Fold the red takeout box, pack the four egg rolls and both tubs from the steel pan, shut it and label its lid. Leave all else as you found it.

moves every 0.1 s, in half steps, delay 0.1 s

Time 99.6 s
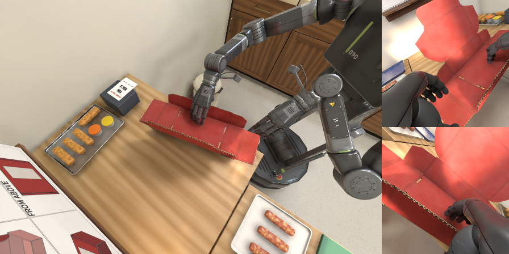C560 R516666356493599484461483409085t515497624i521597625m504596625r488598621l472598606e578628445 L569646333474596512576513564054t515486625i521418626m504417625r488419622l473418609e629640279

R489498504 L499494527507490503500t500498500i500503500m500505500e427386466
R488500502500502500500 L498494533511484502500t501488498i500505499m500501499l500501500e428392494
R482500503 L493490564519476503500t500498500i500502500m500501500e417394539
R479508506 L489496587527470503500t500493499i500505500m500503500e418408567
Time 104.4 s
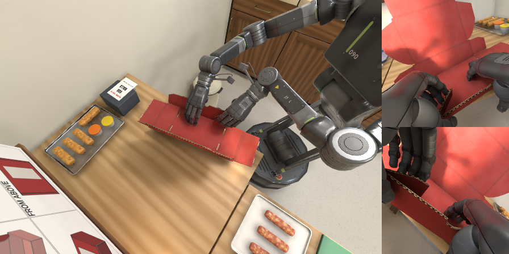C560 R510669357490597480461478411086t515497624i521597626m504599625r488598621l472598606e577629442 L535658349463591517559509580035t515476624i522421626m504431625r488432622l472429609e602610291

Ri499500499m500489502 Lt500496500m500505500r500505500l500505500
Lt500496500m499500500r500505500l500505500
Lt500496500m500499500r500505500l500505500
Rm500489502 Lt500494498i499505499m500502499r500497500l500497500
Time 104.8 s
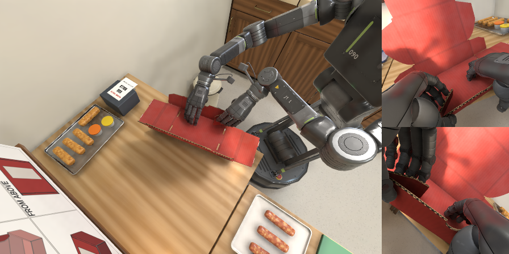C560 R510669357490597480461478411086t515497624i521596625m504598625r488598621l472598606e577629442 L535658349463591517559509580029t515473624i521422626m504436625r488438622l472435609e602610291

Ri500501500 Lt501488496i499509498m500505498l500496500
Rm500488502 Lt501486495i499510498m500506498
Lt501486496i500508499m500505499
Lt501488496i500505499m500504498
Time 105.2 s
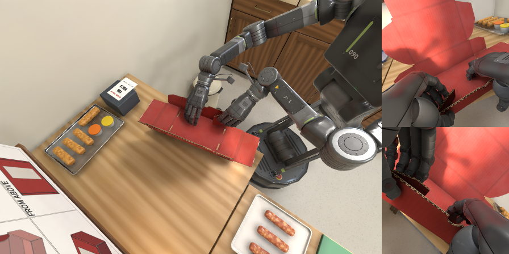C560 R510669357490597480461478411086t515497624i521597625m504598625r488598621l472598606e577629442 L535658349463591517559509580014t516464622i520430624m504439624r488435622l472433609e602610291

Ri500499500 Li500504499m500504498
Rm501488502 Lt501490497i500506499m501508498r500502500l500502500
Rm501487502 Lt500497500i500503500m501505499r500503500l500503500
Lt500501502i500500501m500504500r500503500l500503500
